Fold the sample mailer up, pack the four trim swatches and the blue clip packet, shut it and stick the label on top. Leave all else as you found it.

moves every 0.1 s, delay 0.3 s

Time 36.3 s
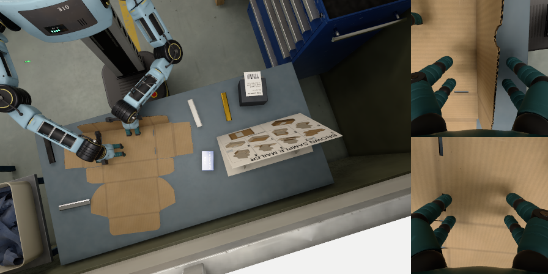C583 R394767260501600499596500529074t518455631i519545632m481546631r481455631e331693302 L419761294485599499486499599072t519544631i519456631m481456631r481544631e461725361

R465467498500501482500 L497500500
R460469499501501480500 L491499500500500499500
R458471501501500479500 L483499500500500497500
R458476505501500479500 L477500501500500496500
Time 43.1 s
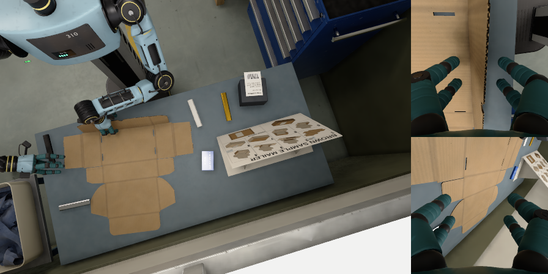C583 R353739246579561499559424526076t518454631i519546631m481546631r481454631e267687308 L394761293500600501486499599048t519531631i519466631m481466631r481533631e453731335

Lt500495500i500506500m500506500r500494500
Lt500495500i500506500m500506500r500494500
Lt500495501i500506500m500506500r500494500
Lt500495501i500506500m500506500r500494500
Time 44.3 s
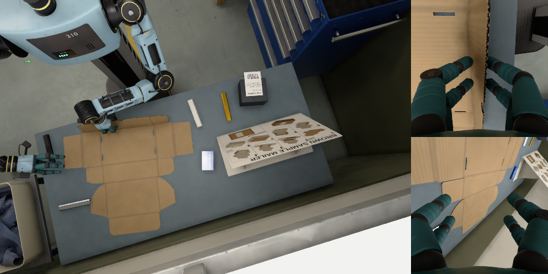C583 R353739246579561499559424526076t518454631i519546631m481546631r481454631e267687308 L394761293500600501486499599011t519512632i519485631m481485631r481515631e453731335

Lt500499500i500506500m500506500r500494500
Lt500493496i500508496m500508496r500492496
Lt500483490i500523487m500522487r500479487
Lt500474483i500534475m500533475r500467475
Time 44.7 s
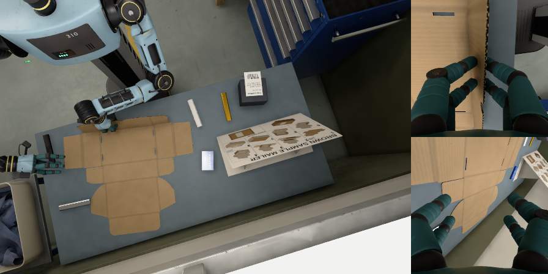C583 R353739246579561499559424526076t518454631i519546631m481546631r481454631e267687308 L394761293500600501486499599001t519507632i519490632m481490632r481508632e453731335

Lt500473482i500536472m500536473r500465473
Lt500474483m500535474r500466474
Li500535473
Lt500475484i500535474
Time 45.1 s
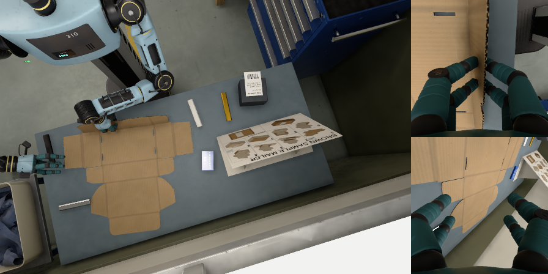C583 R353739246579561499559424526076t518454631i519546631m481546631r481454631e267687308 L394761293500600501486499599000t519505631i519493631m481493630r481506630e453731335

hold
L501497502500500501500
L502493504499500503500e507498500
L503490506499501505500e511497500
L503489510499501505500e513496501
L501489512500501505500e512496501
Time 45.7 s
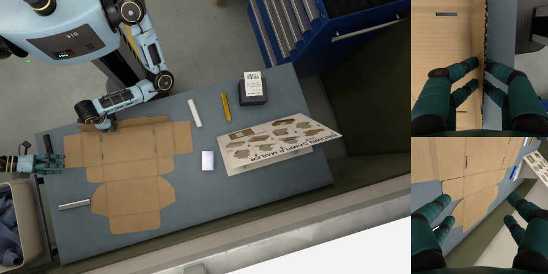C583 R353739246579561499559424526076t518454631i519546631m481546631r481454631e267687308 L394761294499600500486500599000t519505631i519493631m481493630r481506630e454731335

L500489514500501504500e511496501
L499490515500501504500e511496501
L500490515500501504500e511496501
L500491516500501504500e511496501
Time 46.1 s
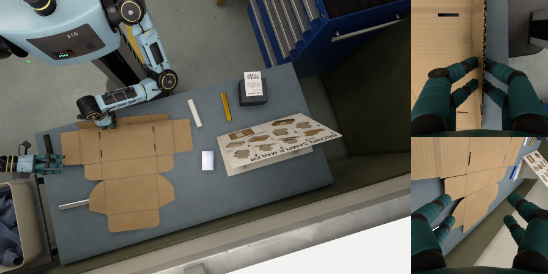C583 R353739246579561499559424526076t518454631i519546631m481546631r481454631e267687308 L394757297494600499487500599000t519505631i519493631m481493630r481506630e458730336

L499491516501501505500e511496501
L498492517501501505500e511496501
L498492517500501504500e510496501
L499492518500501504500e511496502
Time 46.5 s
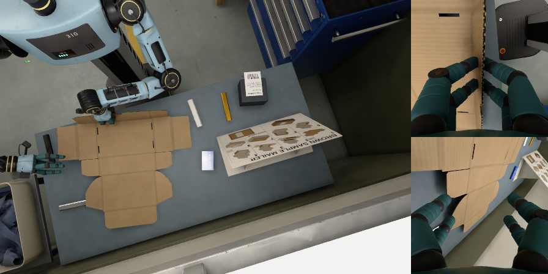C583 R353739246579561499559423526076t518454631i519546631m481546631r481454631e267687308 L394754302489599499488500599000t519505631i519493631m481493630r481506630e462729336

L499491518500501504500e510496502
L499491518500501505500e510495501
L499491517500502504500e510495501
L499493514500501504500e508495500
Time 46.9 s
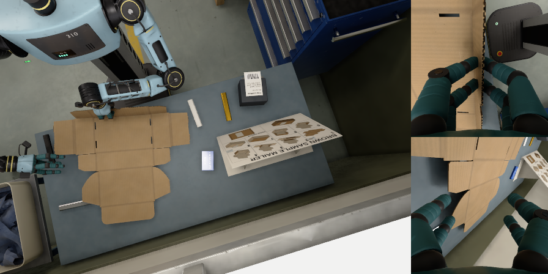C583 R353739246579561499559423526076t518454631i519546631m481546631r481454631e267687308 L393751307485599499490500599000t519505631i519493631m481493630r481506630e465727336

hold
L500498504
L500499502
hold
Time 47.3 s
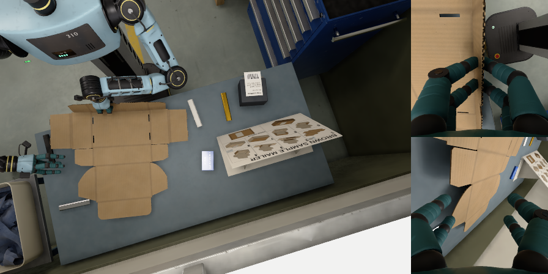C583 R353739246579561499559424526076t518454631i519546631m481546631r481454631e267687308 L392749311482598498491500600000t519505631i519493631m481493630r481505630e468726337

hold
R504506495505502496500
R506513488509504492500
R508519482513506489500
R508521481514507489500 L501500501501500502500
R508523483513507488500
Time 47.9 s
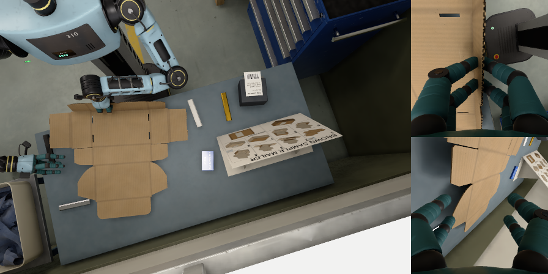C583 R354740246581559500558422523076t518454631i519546631m481546631r481454631e268689306 L392749312482598499491500600000t519505631i519493631m481493630r481505630e468726336

R507524486511505488500
R506526490507503488500 L500499501500500501500
R505526493504501487500 L500499501
R508525497501500487500
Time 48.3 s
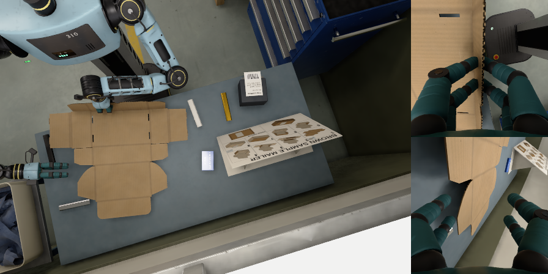C583 R356747239588548502548412506076t518454631i519546631m481546631r481454631e274696300 L392749312481598499491499600000t519505631i519493631m481493630r481505630e469726337

R512522499500500487500
R518516502500500486500
R522510504499500486500
R525504507495500487500
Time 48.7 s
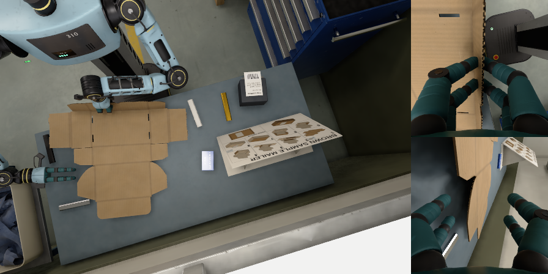C583 R359755236594534504534406501076t518454631i519546631m481546631r481454631e280705298 L392749312481598499491499600000t519505631i519493631m481493630r481506630e468726337

R525501510489500488500
R525498511485501489500
R524497512484501490500
R517497509488501494500
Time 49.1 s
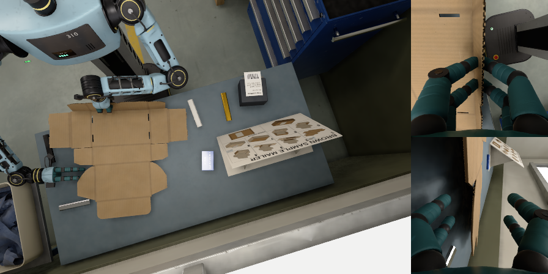C583 R366759238598519504519402504076t518454631i519546631m481546631r481454631e285712297 L392749312481598499491499600000t519505631i519493631m481493630r481506630e468726337

R509498505493500497500
hold
R501499501 Li500535473
hold
